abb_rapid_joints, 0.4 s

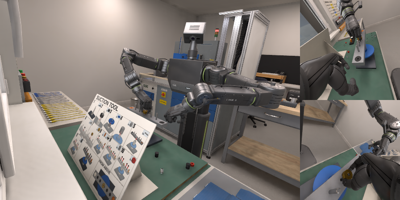R joints 106 26 -119 99 136 -43 -61, 442 6 974, 0 -1 -100, -31 95 -1, 12, tips 12 22 104, 12 56 105, 6 37 54, -8 34 49, -18 35 43. L joints 67 71 -72 113 107 -57 -17, 440 211 982, -21 -16 -96, -57 82 -1, 17, tips 14 -19 90, 14 -60 92, 5 -37 62, -8 -34 55, -18 -33 50. Torso joints 739. Base. Camera 992 625 1273, -66 -70 -27, -74 66 8
T_ROB_R: MoveAbsJ [105.5,25.5,-118.8,98.9,135.7,-42.9,-60.9], vmax, fine, tool0;
T_ROB_R: g_MoveTo 12.0;
T_ROB_R: Set_thumb [12.0,21.8,104.0];
T_ROB_R: Set_index [12.4,55.9,105.2];
T_ROB_R: Set_middle [5.6,36.9,53.9];
T_ROB_R: Set_ring [-8.3,33.6,49.0];
T_ROB_R: Set_little [-18.2,34.5,43.5];
T_ROB_L: MoveAbsJ [67.0,71.1,-72.2,112.7,106.6,-56.8,-17.0], vmax, fine, tool0;
T_ROB_L: g_MoveTo 16.8;
T_ROB_L: Set_thumb [14.1,-19.0,90.5];
T_ROB_L: Set_index [13.9,-60.1,91.6];
T_ROB_L: Set_middle [5.4,-36.6,61.9];
T_ROB_L: Set_ring [-8.3,-33.9,55.1];
T_ROB_L: Set_little [-17.6,-33.0,50.0];
Set_torso [739.5];
Set_base [0.0,0.0,0.0];

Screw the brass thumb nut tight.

T_ROB_R: MoveAbsJ [122.4,19.9,-138.7,112.6,126.7,-11.4,-19.1], vmax, fine, tool0;
T_ROB_R: g_MoveTo 0.0;
T_ROB_R: Set_thumb [13.7,34.5,100.6];
T_ROB_R: Set_index [14.3,42.3,101.3];
T_ROB_R: Set_middle [5.6,37.4,53.1];
T_ROB_R: Set_ring [-8.4,34.7,47.8];
T_ROB_R: Set_little [-17.8,34.3,43.7];
T_ROB_L: MoveAbsJ [67.1,70.9,-72.2,112.7,106.5,-56.8,-16.9], vmax, fine, tool0;
T_ROB_L: g_MoveTo 17.3;
T_ROB_L: Set_thumb [13.3,-18.5,90.5];
T_ROB_L: Set_middle [5.4,-36.7,61.5];
T_ROB_L: Set_ring [-8.4,-33.8,55.0];
T_ROB_L: Set_little [-17.8,-33.0,49.7];
